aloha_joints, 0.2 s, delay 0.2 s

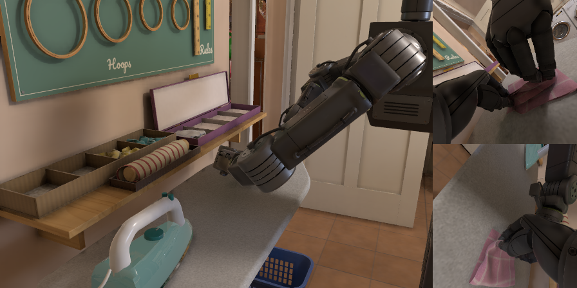R joints 69 30 -108 117 27 -62 30, 407 -24 913, 28 -31 -91, 37 91 -19, 0, tips 12 38 103, 17 47 106, 4 45 105, -11 41 102, -23 42 92. L joints 42 30 -72 81 118 -26 -77, 495 -27 902, 13 -49 -86, -21 84 -51, 0, tips 13 -32 106, 17 -44 106, 5 -42 107, -11 -39 102, -23 -40 92. Torso joints 836. Base. Camera -9 1013 1366, 48 -82 -30, -86 -50 0
[0.735, 0.520, -1.260, 1.410, 2.067, -0.455, -1.341, 0.00, 0.013, -0.032, 0.106, 0.017, -0.044, 0.106, 0.005, -0.042, 0.107, -0.011, -0.039, 0.102, -0.023, -0.040, 0.092, 1.203, 0.523, -1.885, 2.047, 0.473, -1.074, 0.518, 0.00, 0.012, 0.038, 0.103, 0.017, 0.047, 0.106, 0.004, 0.045, 0.105, -0.011, 0.041, 0.102, -0.023, 0.042, 0.092, 0.836, 0.000, 0.000, 0.000]

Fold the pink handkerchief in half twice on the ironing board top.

[0.992, 0.486, -1.523, 1.390, 1.922, -0.490, -0.896, 0.00, 0.015, -0.059, 0.095, 0.016, -0.028, 0.099, 0.004, -0.033, 0.102, -0.010, -0.039, 0.102, -0.023, -0.040, 0.092, 1.200, 0.530, -1.887, 2.046, 0.469, -1.068, 0.515, 0.00, 0.015, 0.050, 0.096, 0.017, 0.035, 0.101, 0.003, 0.041, 0.103, -0.011, 0.041, 0.102, -0.023, 0.042, 0.092, 0.836, 0.000, 0.000, 0.000]
